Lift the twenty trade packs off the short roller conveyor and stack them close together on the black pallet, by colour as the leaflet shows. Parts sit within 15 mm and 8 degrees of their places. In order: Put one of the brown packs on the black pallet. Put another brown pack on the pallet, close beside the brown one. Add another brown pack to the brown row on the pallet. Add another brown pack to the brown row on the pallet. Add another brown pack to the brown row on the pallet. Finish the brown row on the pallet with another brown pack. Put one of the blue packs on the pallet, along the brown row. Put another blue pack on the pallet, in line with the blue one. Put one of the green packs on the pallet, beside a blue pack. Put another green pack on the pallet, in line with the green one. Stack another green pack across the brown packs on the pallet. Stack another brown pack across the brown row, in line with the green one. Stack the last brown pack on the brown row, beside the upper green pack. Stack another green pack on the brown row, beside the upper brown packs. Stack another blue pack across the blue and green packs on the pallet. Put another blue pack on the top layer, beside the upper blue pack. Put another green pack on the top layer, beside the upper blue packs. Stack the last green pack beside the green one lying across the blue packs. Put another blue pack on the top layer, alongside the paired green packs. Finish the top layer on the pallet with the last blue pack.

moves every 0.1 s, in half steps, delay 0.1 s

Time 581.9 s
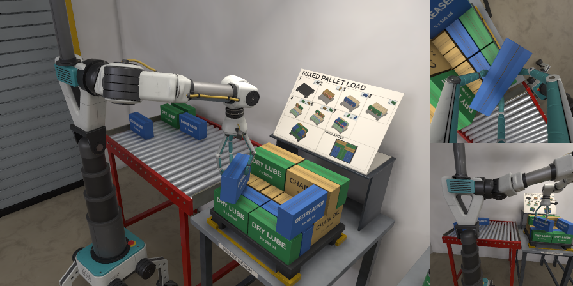C527 R520657499502600498410502542076t500458704i540522699m460523700e442564459

R600496421498546498500e561528519
R609496437498544498500e576532528
R608496453496542497500
R594496471497534495500
R573496483496526497500
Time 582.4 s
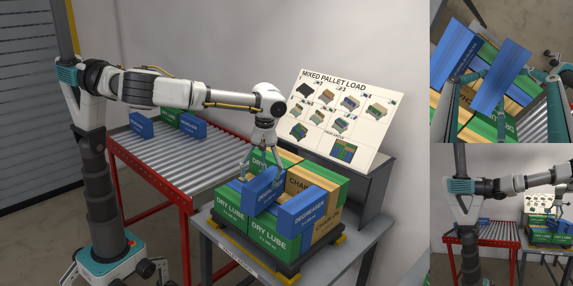C527 R543657483501600498428502570076t500458704i540522699m460523700e456570465

R542494493498516498500
hold
hold
hold
hold
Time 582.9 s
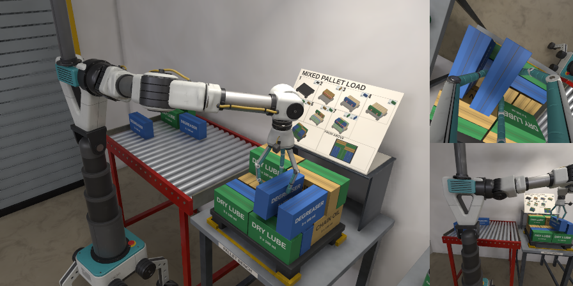C527 R550657482502600497435503576076t500458704i540522699m460523700e461571467

hold
R497494504
R499494504
hold
hold
hold
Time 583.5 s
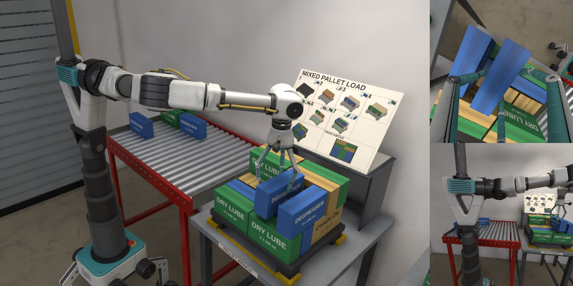C527 R551657482502600497435504576076t500458704i540522699m460523700e461571467

hold
R503502505503500496500
R511510508507502495500
R511522508508502493500
R507530506
R499530504503500496500
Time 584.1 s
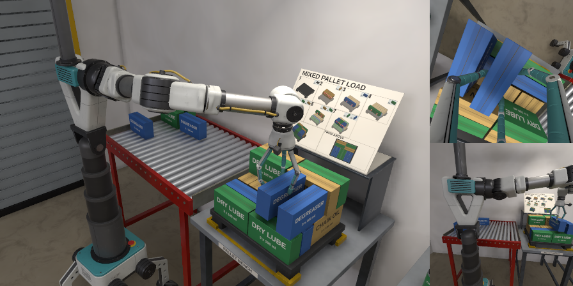C527 R553661483504600500436503577076t500458704i540522699m460523700e461573467

R498522502
R498510502
R498502502500500500500
hold
hold
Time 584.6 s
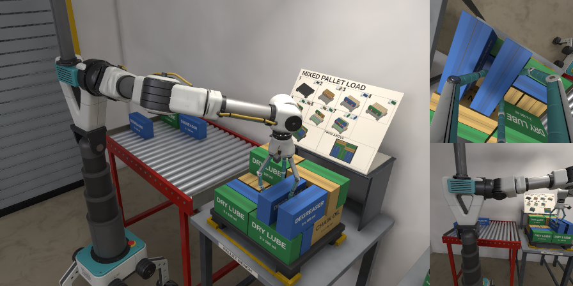C527 R553665483505600501436502577076t500458704i540522699m460523700e462574467

Rt500499500i512507500m488507500
R496496501t500499500i517510500m483510500
Rt500500501i517509500m483509500
R496498501t500501500i517509498m483509498
Rt500501500i511507499m488507499
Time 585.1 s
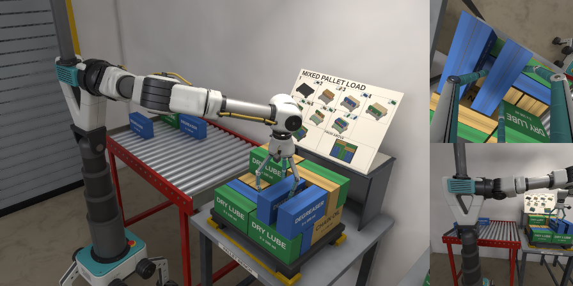C527 R553665483505600501436502577102t500458704i557532699m444532700e462574467

Ri507505500m492505500
R498498502i503503501m496503501
Ri503502501m496502501
Ri504502501m495503501
Ri505503501m495503501
Ri505503500m495503500
Ri505503500
hold
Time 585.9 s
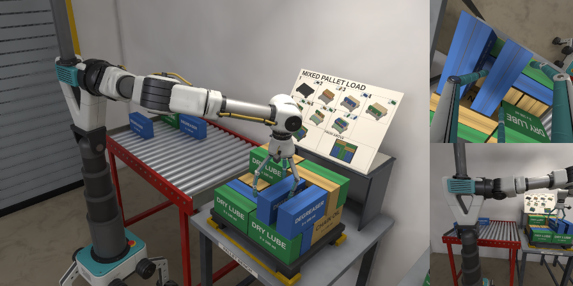C527 R553665483505600501436502577130t500458704i574543700m425543700e462574467

hold
R495492503491500494500
R495486505481500486500
R492482507470500477500
R492482509465500474500e484474497
R492490509463500472500
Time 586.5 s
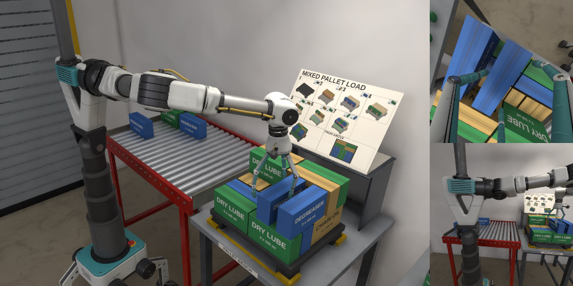C527 R553663483514598489437517575131t500459704i576543700m425543700e458569466

R494496509463500472500
R494502509461500471500
R494504509463500472500
R494504507465500474500
R498504502468502477500
